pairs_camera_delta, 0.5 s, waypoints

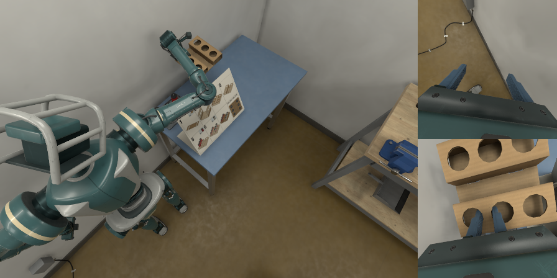R -121 -435 1125, 29 5 96, 73 64 -25, 22. L -798 525 1213, -33 40 86, -14 -92 38, 90. Base. Camera 1975, -2 -43 -90

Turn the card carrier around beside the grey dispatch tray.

R: position x=-6 y=+84 z=+172 rotation rx=-8.6 ry=-4.8 rz=+2.2 grip=-10 | L: position x=+0 y=+0 z=+0 | base forward=+0 left=+0 turn_left=+0.0
